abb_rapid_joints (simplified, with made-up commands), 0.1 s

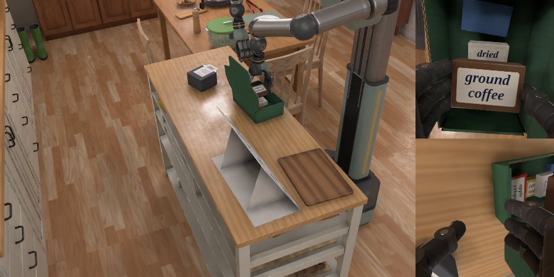R joints 94 63 -114 112 -51 6 46, 476 -242 169, 6 38 -92, -4 93 38, 44, tips 0 -31 145, 23 30 147, 0 30 147, -23 30 147. L joints 84 4 -107 82 -72 -3 -7, 488 -32 111, -1 0 -100, 100 7 -1, 75, tips 0 49 145, 23 -43 147, 0 -43 147, -23 -43 147. Torso joints 924. Base. Camera 1268 1581 1259, -23 -74 -63, -93 35 -7
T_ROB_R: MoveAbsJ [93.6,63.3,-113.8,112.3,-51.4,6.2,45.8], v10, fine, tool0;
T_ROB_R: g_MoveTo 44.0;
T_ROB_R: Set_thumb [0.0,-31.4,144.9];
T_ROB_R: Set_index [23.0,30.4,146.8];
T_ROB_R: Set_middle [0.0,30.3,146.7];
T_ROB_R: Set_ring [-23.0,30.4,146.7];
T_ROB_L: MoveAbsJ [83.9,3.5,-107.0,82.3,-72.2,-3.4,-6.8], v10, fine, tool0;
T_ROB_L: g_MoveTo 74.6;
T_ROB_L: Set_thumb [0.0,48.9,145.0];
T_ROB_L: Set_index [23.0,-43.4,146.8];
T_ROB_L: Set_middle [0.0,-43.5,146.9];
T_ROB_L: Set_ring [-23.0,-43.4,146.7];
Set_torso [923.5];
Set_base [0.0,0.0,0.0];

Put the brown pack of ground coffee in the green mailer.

T_ROB_R: MoveAbsJ [93.6,63.3,-113.8,112.3,-51.4,6.1,45.9], v10, fine, tool0;
T_ROB_R: g_MoveTo 44.5;
T_ROB_R: Set_thumb [0.0,-30.9,145.2];
T_ROB_R: Set_index [23.0,30.2,146.8];
T_ROB_R: Set_ring [-23.0,30.2,146.7];
T_ROB_L: MoveAbsJ [83.1,-4.4,-106.7,73.3,-72.4,-1.9,-7.6], v400, fine, tool0;
T_ROB_L: g_MoveTo 59.7;
T_ROB_L: Set_thumb [0.0,36.1,145.2];
T_ROB_L: Set_index [23.0,-36.6,146.5];
T_ROB_L: Set_middle [0.0,-36.9,146.6];
T_ROB_L: Set_ring [-23.0,-35.5,146.5];
Set_base [-0.1,0.1,0.0];
